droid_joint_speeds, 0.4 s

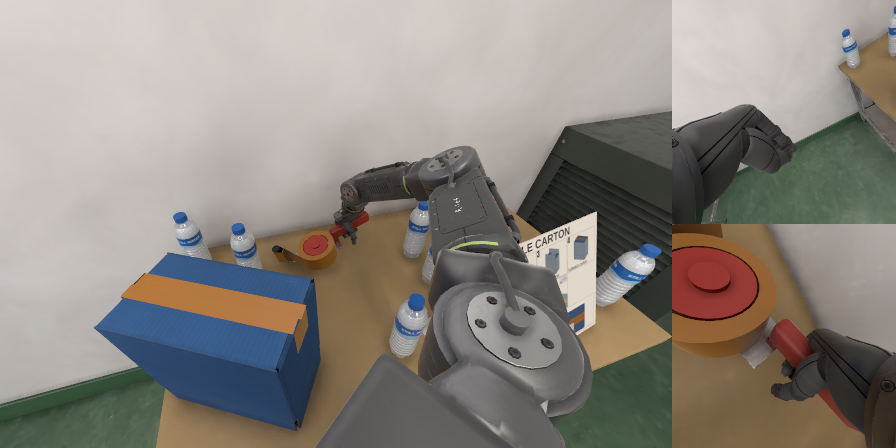R joints 86 69 -122 64 102 -44 4, 464 -555 61, -40 5 -91, 89 -20 -40, 0, tips 8 22 105, 20 32 76, 4 26 68, -7 21 69, -17 27 73. L joints 112 70 -90 105 92 -72 17, 519 299 403, 0 0 -100, -94 34 0, 0, tips 10 -36 102, 18 -41 105, 3 -42 106, -11 -42 102, -23 -44 92. Torso joints 718. Base. Head -50 41. Camera 108 -66 656, 48 -58 -66, -77 -64 0

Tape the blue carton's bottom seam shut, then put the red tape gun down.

[-0.20, -0.10, 0.05, -0.15, 0.11, 0.11, -0.09, 0.99, 0.000, 0.000, 0.000, 0.000, 0.000, 0.000, 0.000, 0.000, 0.000, 0.000, 0.000, 0.000, 0.000, 0.000, 0.000, 0.00, 0.00, 0.00, 0.00, 0.00, 0.00, 0.00, 1.00, 0.000, 0.000, 0.000, 0.000, 0.000, 0.000, 0.000, 0.000, 0.000, 0.000, 0.000, 0.000, 0.000, 0.000, 0.000, 0.000, 0.000, 0.000, 0.000, 0.00, 0.00]
